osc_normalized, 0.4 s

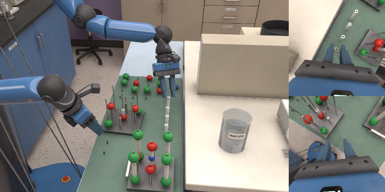R 454 -172 92, 35 35 -87, 71 -71 0, 41. L 669 51 94, 18 -43 -88, -92 -38 0, 23. Base. Camera 752 -860 714, -16 81 -57, 98 18 -2

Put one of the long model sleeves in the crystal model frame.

[0.000, 0.000, 0.000, 0.000, 0.000, 0.000, 0.12, -0.010, -0.009, -0.159, 0.000, 0.000, 0.000, 0.51, 0.000, 0.000, 0.000]
